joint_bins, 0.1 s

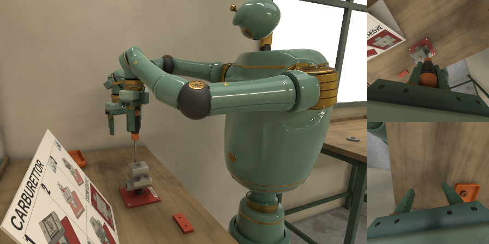R joints 106 41 -111 85 127 -92 129, 535 -260 158, 0 0 -100, 86 51 0, 70. L joints 87 -1 -66 72 128 -141 -89, 493 -32 234, 1 1 -100, -53 -85 -1, 29. Torso joints 369. Base. Camera 554 780 444, -26 -94 -23, -96 26 3

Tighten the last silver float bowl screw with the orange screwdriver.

128 128 128 129 128 128 129 162 128 128 129 128 131 126 107 0 128 128 128 128
